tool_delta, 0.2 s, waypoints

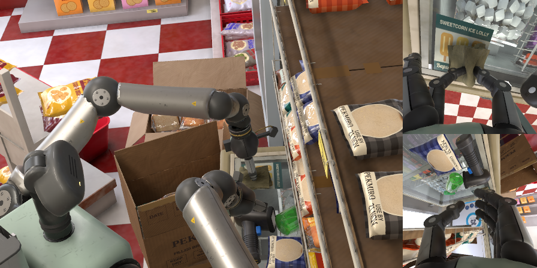R -15 1101 1126, 23 79 57, -93 0 37, 19, tips 0 -19 145, 23 17 147, 0 18 147, -23 17 147. L 5 1246 1405, 13 99 2, 12 1 -99, 7, tips 0 13 146, 23 -90 139, 0 -12 145, -23 -104 128. Camera 2109, -7 61 79, 99 11 0

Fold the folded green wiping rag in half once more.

R500500500500500500501t500499500i500500500m500500500r500500500 L505504481500500500493t500496499i500500500m500506498r500500500
